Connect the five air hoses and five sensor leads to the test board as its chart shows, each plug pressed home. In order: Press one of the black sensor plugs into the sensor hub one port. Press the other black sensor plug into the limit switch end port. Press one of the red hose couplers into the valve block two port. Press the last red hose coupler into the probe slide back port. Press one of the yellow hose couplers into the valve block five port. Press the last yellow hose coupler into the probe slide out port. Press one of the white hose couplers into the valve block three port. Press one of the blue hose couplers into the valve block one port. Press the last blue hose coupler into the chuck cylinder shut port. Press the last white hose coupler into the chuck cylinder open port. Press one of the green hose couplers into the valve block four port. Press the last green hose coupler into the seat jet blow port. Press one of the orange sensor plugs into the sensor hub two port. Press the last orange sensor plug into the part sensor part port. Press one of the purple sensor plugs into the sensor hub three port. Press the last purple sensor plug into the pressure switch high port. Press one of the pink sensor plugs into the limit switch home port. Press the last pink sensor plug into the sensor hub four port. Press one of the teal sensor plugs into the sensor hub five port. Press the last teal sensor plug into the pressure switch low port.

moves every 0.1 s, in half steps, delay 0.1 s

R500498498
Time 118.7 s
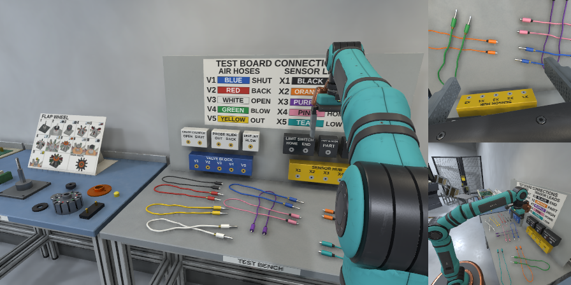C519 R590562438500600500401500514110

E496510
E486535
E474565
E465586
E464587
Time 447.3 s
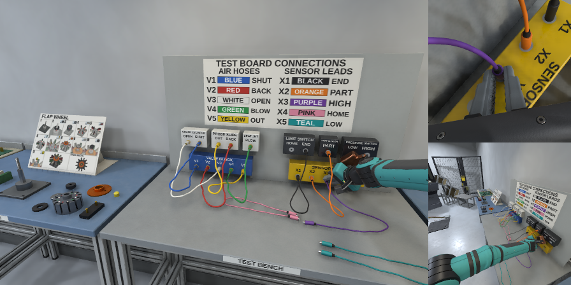C519 R615626489475553581425436519013

R499498494
hold
R498498492
R498498492500500500500
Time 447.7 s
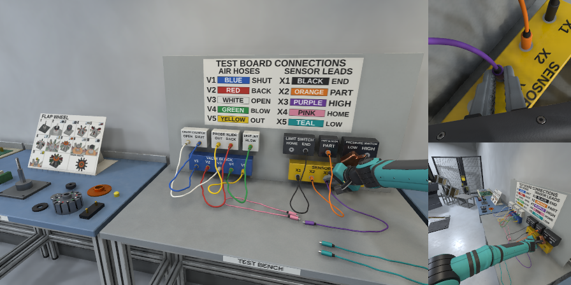C519 R615626489476553581425436519013

R500496498
hold
hold
hold
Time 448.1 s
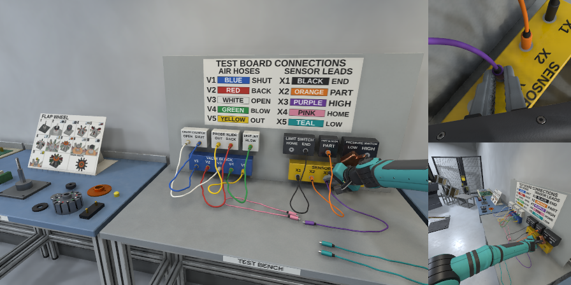C519 R615626489476553581425436519013

R500498498
hold
R500498498500500500514
R500498498500500500513
hold
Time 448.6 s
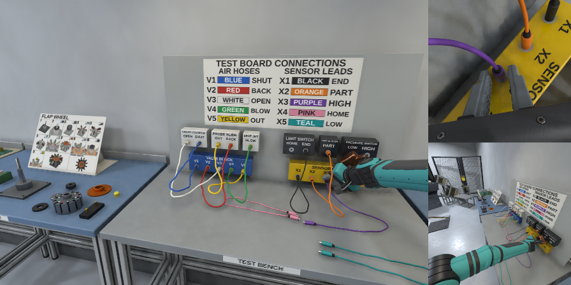C519 R614626489476553581425436519026

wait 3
R502496498
R504494491
R507490482
R512482469
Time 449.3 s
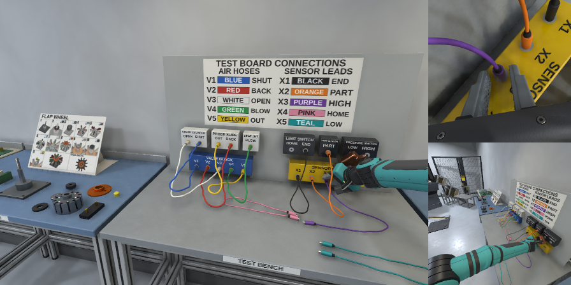C519 R615626488476553581425436519026

R518476458
R524472448
R524472448
R517478464
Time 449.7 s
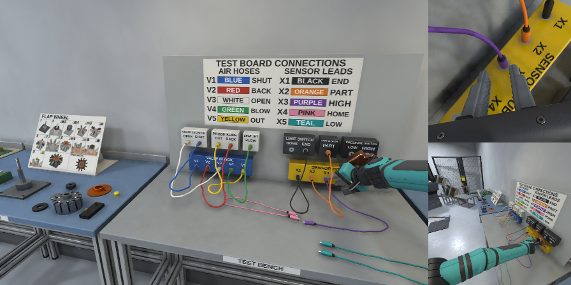C519 R619621480476553581426436519026

R509488482
hold
hold
hold
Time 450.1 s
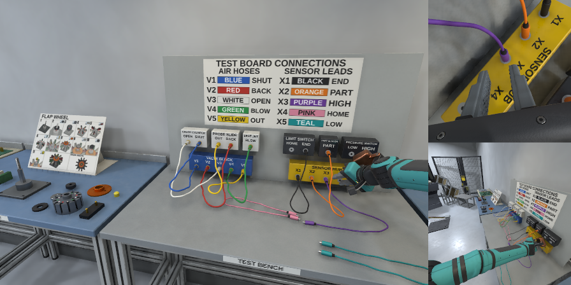C519 R620620478476553581425436519026

R503490485497494496500
R509482472496488491500
R516472456495480483500
R521470448492474479500
R522468440493468477500
